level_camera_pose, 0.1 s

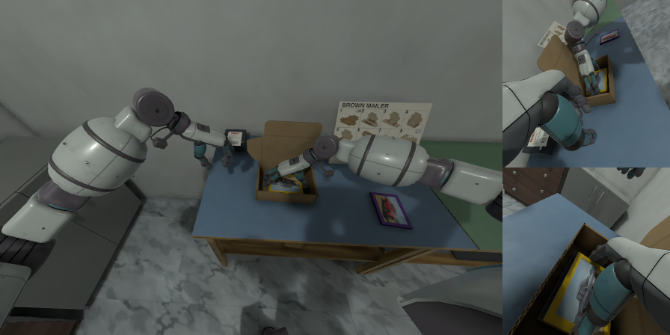R 152 618 445, -2 100 0, -100 -2 9, 119, tips 23 -29 144, 30 140 148, 6 139 151. L -122 430 403, 0 100 1, -95 1 -32, 34, tips 21 -31 153, 30 -85 155, 6 -85 154. Base. Head -13 48. Camera 645, 0 75 66, 100 0 0
R538655361498600500400498509119t500500500i500500500m500500500 L469608351500600501405501468034t500500500i500500500m500500500 B500500500 E500500

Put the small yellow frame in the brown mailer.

R538655361500600500400500509119t498499499i500498500m500499500 Li500501500
